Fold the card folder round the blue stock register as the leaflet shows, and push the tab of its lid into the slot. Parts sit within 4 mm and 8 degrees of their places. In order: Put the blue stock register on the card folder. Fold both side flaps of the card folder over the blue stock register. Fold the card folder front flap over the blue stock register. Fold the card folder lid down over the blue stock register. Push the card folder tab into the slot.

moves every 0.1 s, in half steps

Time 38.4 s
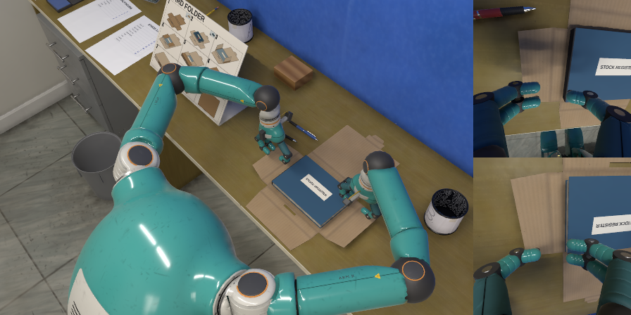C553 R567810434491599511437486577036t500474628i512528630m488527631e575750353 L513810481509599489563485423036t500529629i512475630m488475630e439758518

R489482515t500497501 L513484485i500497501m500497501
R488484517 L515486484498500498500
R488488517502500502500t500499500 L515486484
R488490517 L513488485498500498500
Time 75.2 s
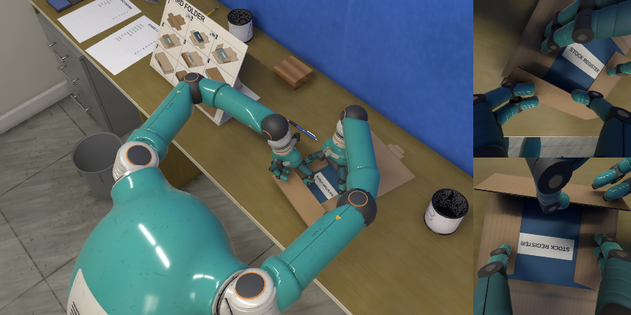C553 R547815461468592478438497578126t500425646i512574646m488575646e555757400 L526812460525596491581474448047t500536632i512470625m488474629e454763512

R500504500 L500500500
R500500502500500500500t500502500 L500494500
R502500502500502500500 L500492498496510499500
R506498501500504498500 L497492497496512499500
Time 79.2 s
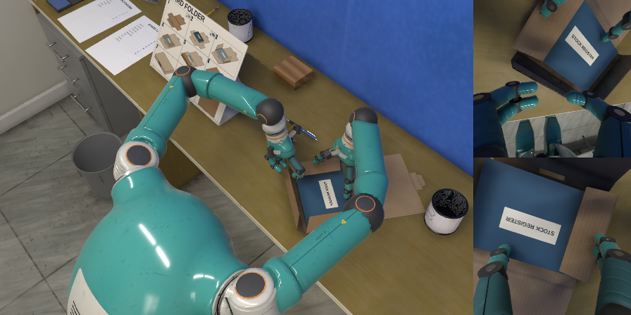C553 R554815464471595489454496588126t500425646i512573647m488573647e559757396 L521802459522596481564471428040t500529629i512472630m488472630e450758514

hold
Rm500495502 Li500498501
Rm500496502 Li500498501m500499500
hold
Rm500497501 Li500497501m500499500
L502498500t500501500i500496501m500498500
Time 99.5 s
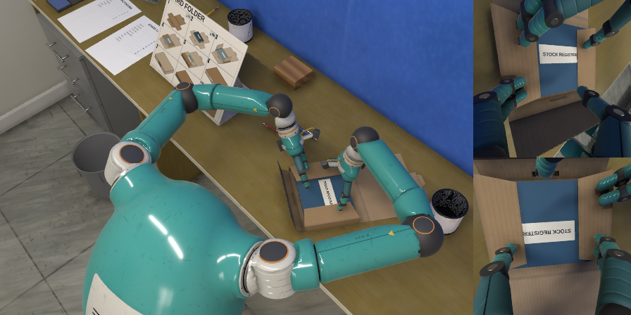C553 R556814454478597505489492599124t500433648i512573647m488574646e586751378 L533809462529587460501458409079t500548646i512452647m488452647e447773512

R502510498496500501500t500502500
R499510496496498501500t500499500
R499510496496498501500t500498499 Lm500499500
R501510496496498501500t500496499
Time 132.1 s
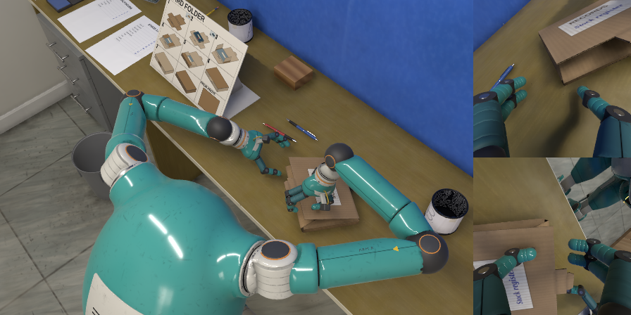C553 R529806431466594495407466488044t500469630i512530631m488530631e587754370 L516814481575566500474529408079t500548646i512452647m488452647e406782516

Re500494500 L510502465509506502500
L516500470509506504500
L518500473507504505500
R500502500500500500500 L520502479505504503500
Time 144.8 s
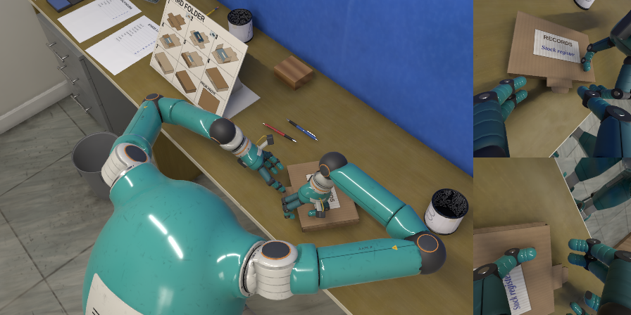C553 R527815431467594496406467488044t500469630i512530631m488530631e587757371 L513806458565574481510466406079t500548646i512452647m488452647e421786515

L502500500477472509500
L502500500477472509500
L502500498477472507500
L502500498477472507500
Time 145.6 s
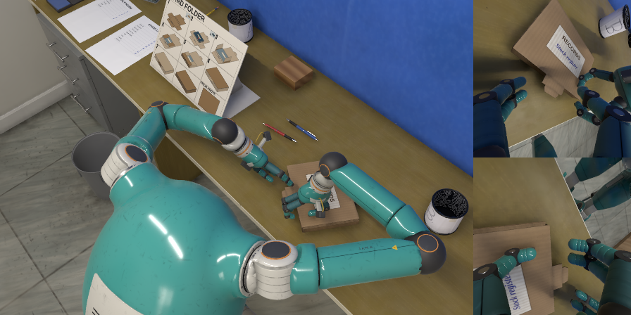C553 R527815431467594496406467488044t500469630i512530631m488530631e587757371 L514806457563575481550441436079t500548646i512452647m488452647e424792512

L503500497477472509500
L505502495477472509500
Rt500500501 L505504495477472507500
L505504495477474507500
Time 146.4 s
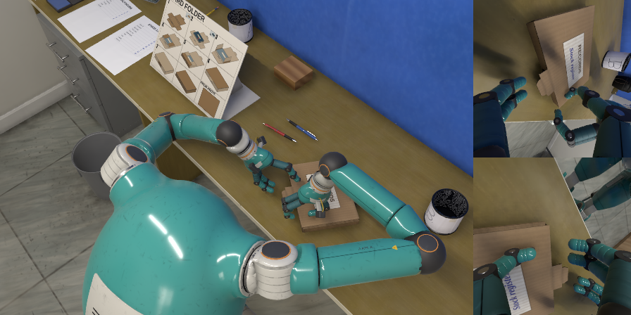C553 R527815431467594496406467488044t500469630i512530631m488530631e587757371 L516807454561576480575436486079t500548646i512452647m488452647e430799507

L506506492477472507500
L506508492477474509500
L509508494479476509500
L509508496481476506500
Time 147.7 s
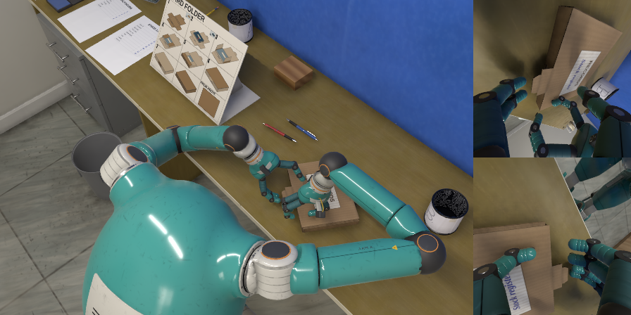C553 R527815431467594496406467488044t500469630i512530631m488530631e587757371 L520810452561577479578447531079t500548646i512452647m488452647e434808500

Le493480516
Rt500500501 Le489450540
Le489430550
Le489422550
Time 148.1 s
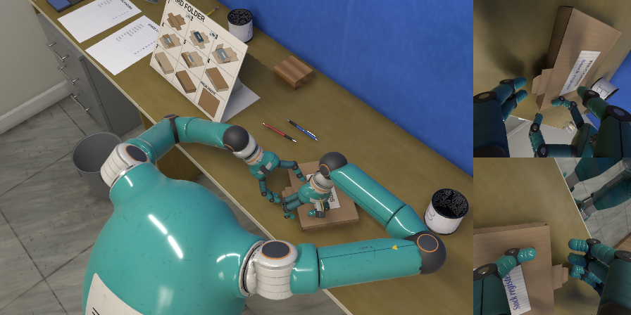C553 R527815431467594496406467488044t500469631i512530631m488530631e587757371 L520810452561577479578446531079t500548646i512452647m488452647e432799507

Le491418543
Le494418536
Le497418531
Le499418525
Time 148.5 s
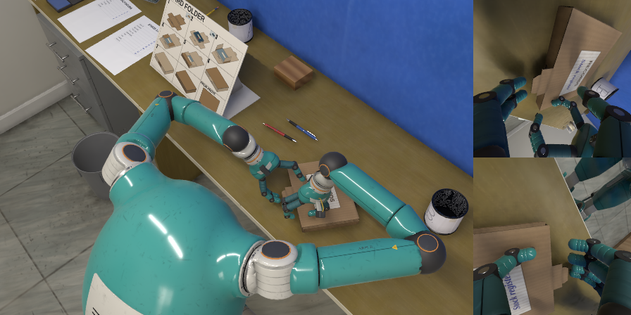C553 R527815431467594496406467488044t500469631i512530631m488530631e587757371 L520810452561577479578446531079t500548646i512452647m488452647e431781515

Le501422520
Le501446512
hold
Rt500501500
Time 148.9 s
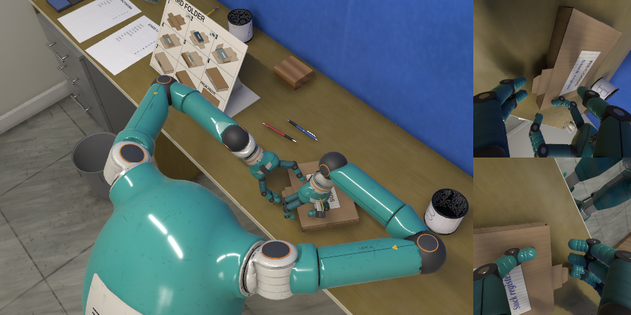C553 R527815431467594496406467488044t500469631i512530631m488530631e587757371 L520810452561577479578446531079t500548646i512452647m488452647e432769517

hold
hold
L502500500
L504500501
L508502500
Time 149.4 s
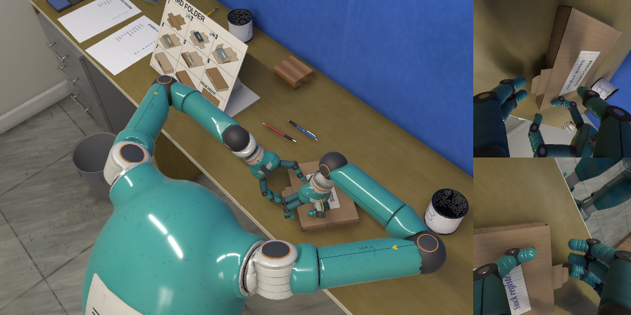C553 R527815431467594496406467488044t500469630i512530631m488530631e587757371 L521810452561577479579447531079t500548646i512452647m488452647e432769517

Rt500499500 L508502500
Rt500499500 L507502503
Rt500499500 L507502503
L504504501
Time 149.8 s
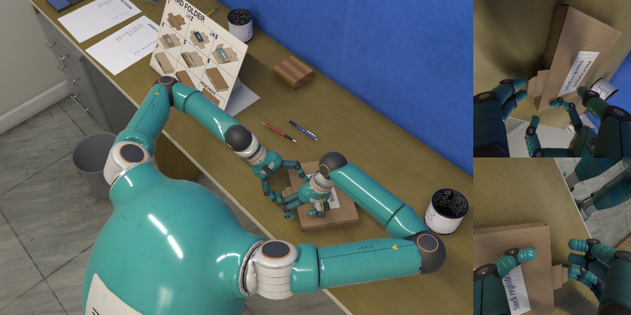C553 R527815431467594496406467488044t500469630i512530631m488530631e587757371 L522811453561577479579447531079t500548646i512452647m488452647e433770517

L504504501
Rt500500501 L502504502
L502506502
L502506502
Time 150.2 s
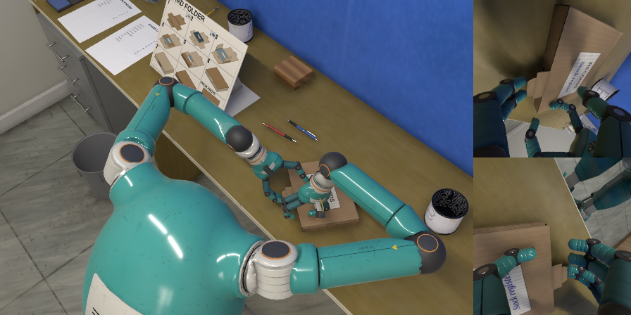C553 R527815431467594496406467488044t500469630i512530631m488530631e587757371 L522812453561577479579447531080t500548646i512452647m488451647e433771517

L504506499m500501500
L504506499
L502506502m500502500
L504506501
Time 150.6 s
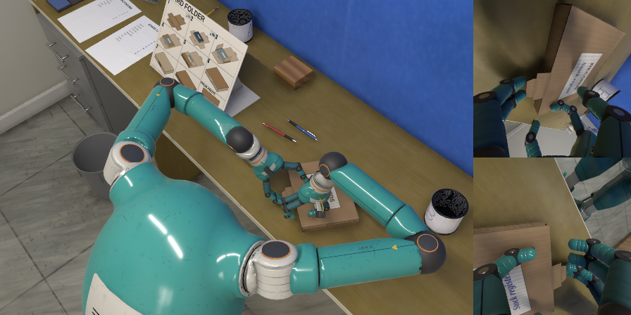C553 R527815431467594496406467488044t500469630i512530631m488530631e587757371 L523813453561577479579447531080t500549646i512452647m488451647e433771517

L506506501m500503500
L506506501
L506504501m500505500
L508502500
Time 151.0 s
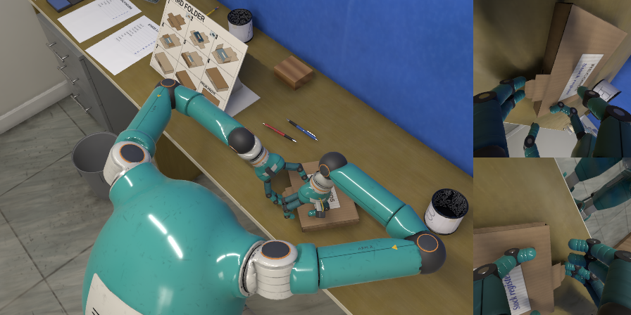C553 R527815431467594496406467488044t500469630i512530631m488530631e587757371 L524814453560577478579447531081t500549646i512452647m488449646e434772516

L511502502m500506500
Rt500501500 L511500502m500508500
Lm500509500
L508498500m500511500
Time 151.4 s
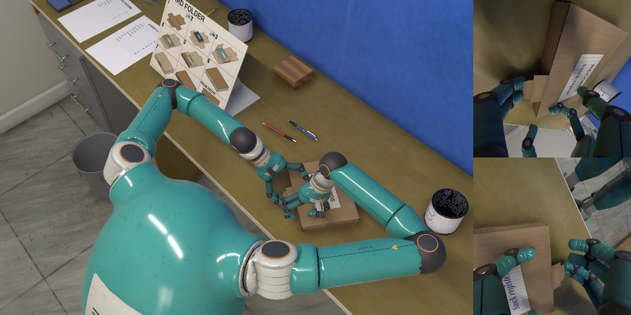C553 R527815431467594496406467488045t500468630i512530631m488530631e587757371 L525814453560577478579447531082t500549646i512452647m488447646e435772516

Lm500512501
Lm500513501
Lm500513501
Rt500502500 Lm500514501
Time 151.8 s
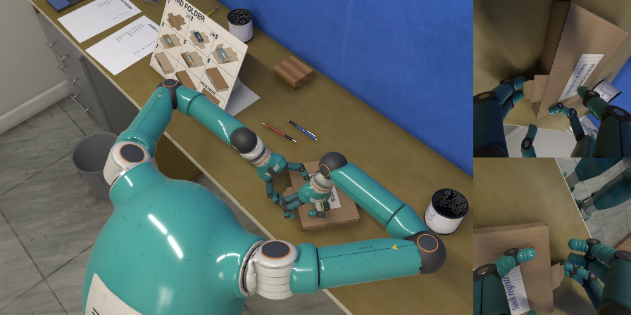C553 R527815431467594496406467488045t500468630i512530631m488530631e587757371 L525814453560577478579447531081t500549646i512452647m488448646e435772516

L504498501m500515501
Lm500515501
Lm500515501
Lm500515500
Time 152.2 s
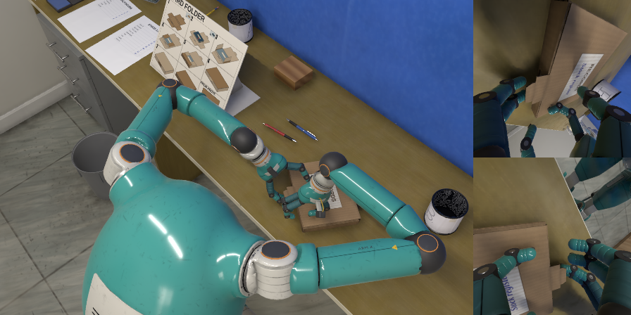C553 R527815431467594496406467488044t500469630i512530631m488530631e587757371 L525814453560577479579447531076t500549646i512452647m488458647e435772516

Rt500502500 Lm500507500
Lm500501500
Lm500497500
Rt500501501 Lm500496500
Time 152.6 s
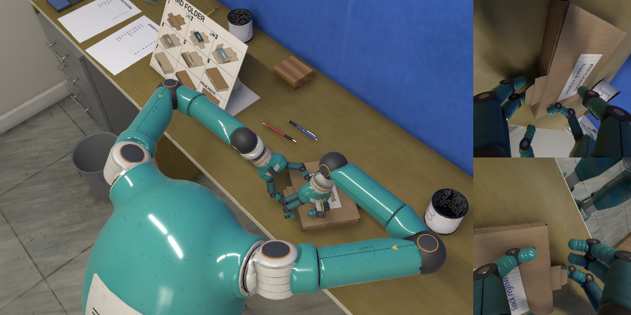C553 R527815431467594496406467488043t500470630i512530631m488530631e587757371 L526814453561577479578446531076t500549646i512452647m488460647e435772516

Lm500495500
Lm500495500
Lm500495500
Rt500500501
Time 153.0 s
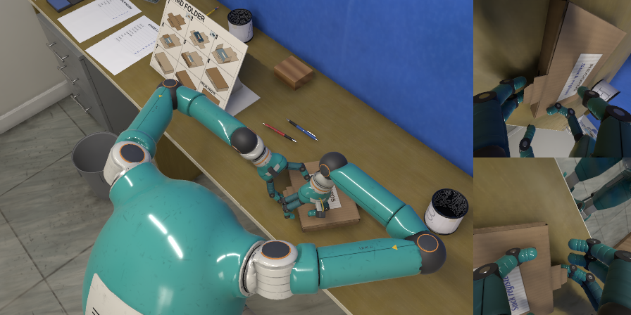C553 R527815431467594496406467488043t500470630i512530631m488530631e587757371 L525814453561577479578446531079t500549646i512452647m488454647e435772516

Rt500499500
hold
hold
Rt500499501
hold
hold
Rt500498501
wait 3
R500506500
hold
hold
R500508500t500498501
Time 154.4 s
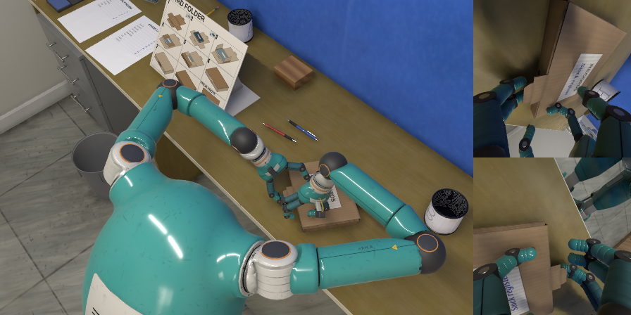C553 R527815431467594496406467488043t500469630i512530631m488530631e587757371 L525814453561577479578446531079t500549646i512452647m488453647e435772516

R500510500 L498500500
R500512500 L494500499502500500500
L492498500504500501500
R500514498t500497501 L490496500504500501500
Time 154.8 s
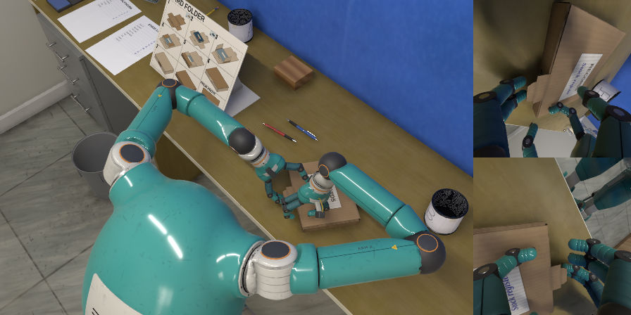C553 R527815431468595496406468488043t500470630i512530631m488530631e587757371 L524814453561577480579446530079t500549646i512452647m488453647e435772516

L491496498504500501500
R500514500 L493494495506500501500
R502514500t500496502 L495492495508500500500
L497492497509500502500
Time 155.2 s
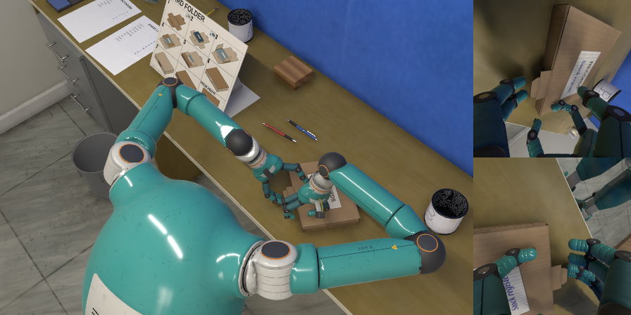C553 R527815431469595496406468488043t500470630i512530631m488530631e587757371 L522812452560578484579445527079t500549646i512452647m488453647e436771516

R504514501 L498492498509500502500e516480498
L500490498509500502500
R504514499 L500488500509500502500
R506514499 L502488500509500502500
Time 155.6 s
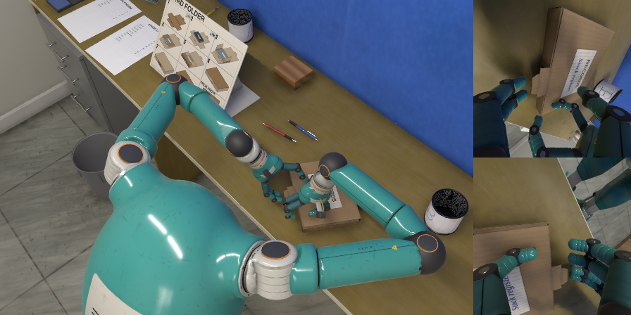C553 R528815431469595496406468488042t500471630i512530631m488530631e587757371 L522809452559580490580444524079t500549646i512452647m488453647e439767516

Rt500495502 L503488497508500500500
R506514501 L505488497508500500500
R506514501t500494502 L506488499509500502500
R508514500t500493502 L508490498509500502500
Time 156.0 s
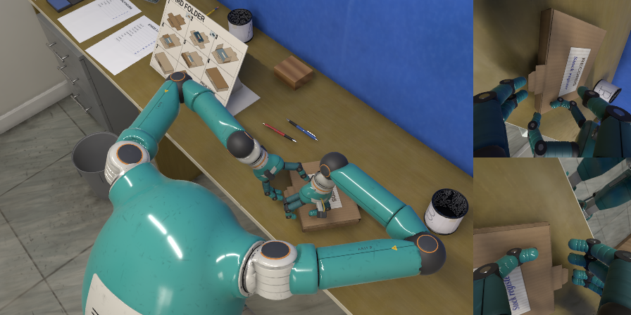C553 R528815431468595496406468487041t500472629i512530631m488530631e587757371 L522807451559581495580443520079t500549646i512452647m488453647e444764515

L508492498509500502500
R508512500t500492502 L510494500506500501500
Rt500492502 L513494501504500501500
L515496501
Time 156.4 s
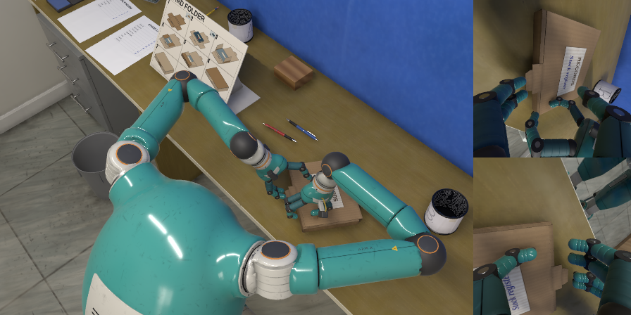C553 R529815432468595496406468487043t500470629i512530631m488530631e587757370 L524805451558581498580443517079t500549646i512452647m488453647e447762513

R504512499 L515498501502500500500
L513502501502500500500
L511504502
L509502502
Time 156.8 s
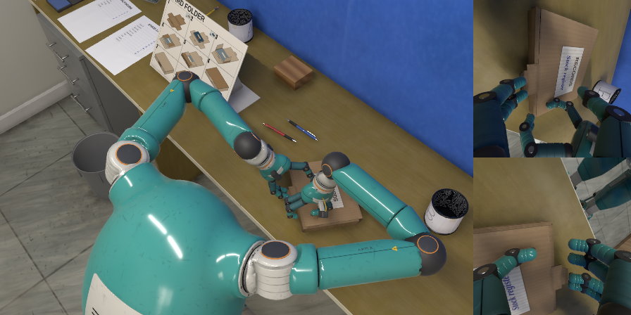C553 R529815432468595496406468487043t500470629i512530631m488530631e587757370 L527805451558581499580443517079t500549646i512452647m488453647e449762512

L506502501
L504502501
hold
hold
Rt500495502
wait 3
L502502502
hold
hold
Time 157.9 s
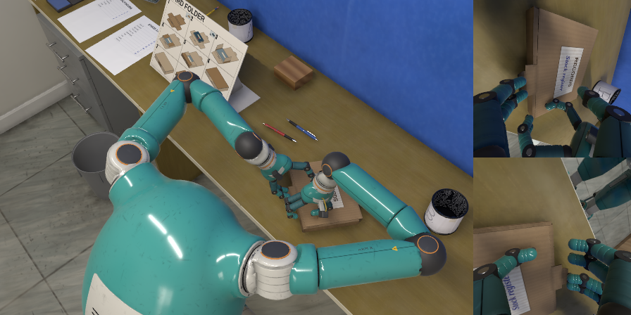C553 R529815432468595496406468487043t500470629i512530631m488530631e587757370 L527805451558581499580443517079t500549646i512452647m488453647e450762512

L502500500
hold
R502514500
R504514499 L502502500
L502504502
R504514501t500495502 L502506502
R504516501
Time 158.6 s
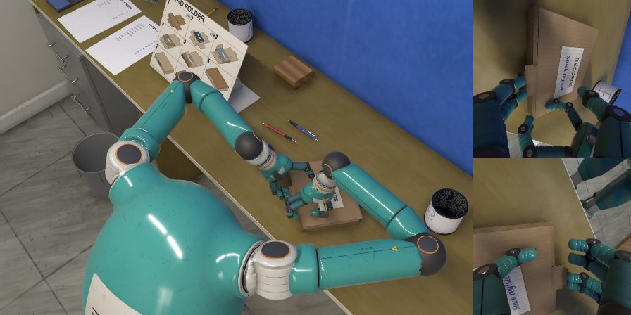C553 R529815432468595496406468488042t500471629i512530631m488530631e587757370 L527806451558581499580443517079t500549646i512452647m488453647e450762512

L504506501
L504506501
L502506502
L500506502
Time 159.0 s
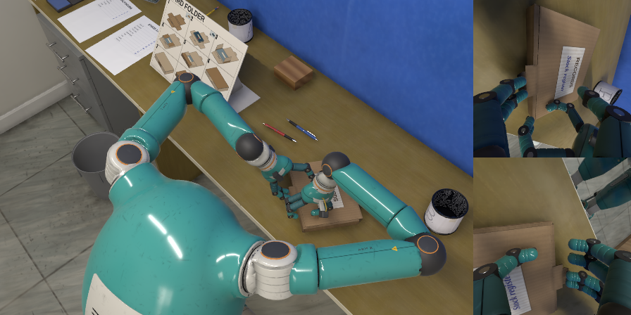C553 R530815432469595496406468488042t500471629i512530631m488530631e587757370 L528807451558581499580443517079t500549646i512452647m488453647e450763512

Rt500493502 L500506500
L502508500
L502508500
L502510502
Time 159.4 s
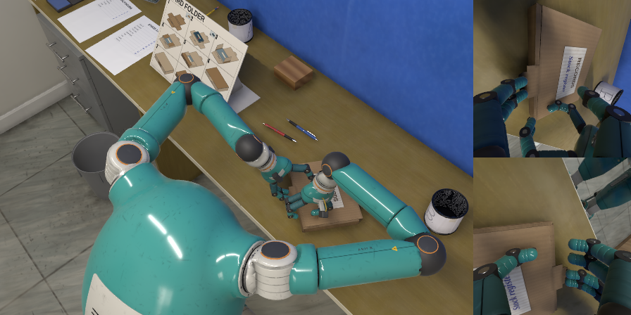C553 R530815432469595496406469488042t500471629i512530631m488530631e587757370 L527808451558581499580443517078t500549646i512454647m488453647e450764512

L502510500i500498500
L502510502i500497500
L500510502
L500510502i500496500
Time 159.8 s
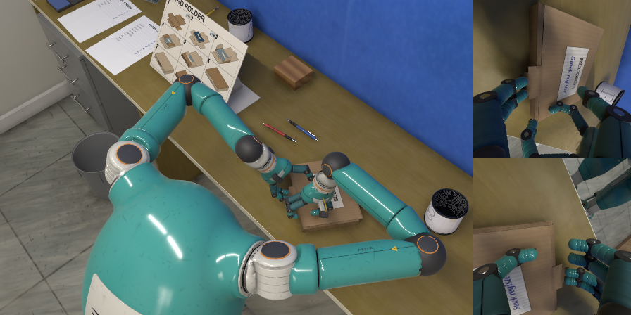C553 R530815432469595496406469488042t500471629i512530631m488530631e587757370 L527809451558582499580443517077t500549646i512455646m488453647e450764512

L502510502i500495500
L502510502i500495500
L502508502i500495500
L502506502i500498500m500499500
